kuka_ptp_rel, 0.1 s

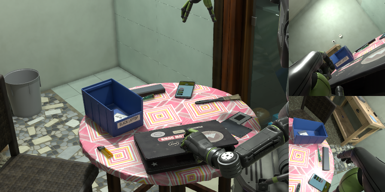R joints 115 8 -78 98 -101 102 -92, 422 62 374, 0 0 -100, 100 0 0, 96, tips 15 -12 123, 21 106 124, 4 106 125, -13 107 122, -28 104 102. L joints 7 58 8 46 139 -86 -101, 419 527 73, 49 -51 -71, -48 52 -71, 26, tips 16 -19 106, 16 -77 108, 6 -44 74, -10 -40 66, -21 -39 59. Torso joints 230. Camera 299 1889 1024, 17 -86 -48, -98 -17 -5

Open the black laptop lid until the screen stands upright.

L: PTP_REL {A1 -1.27, A2 -0.56, A3 0.53, A4 2.32, A5 -0.01, A6 1.64, A7 0.51}
L: GRIP(27.8)
L: SET_thumb({thumb_x 0.0, thumb_y 1.3, thumb_z 1.2})
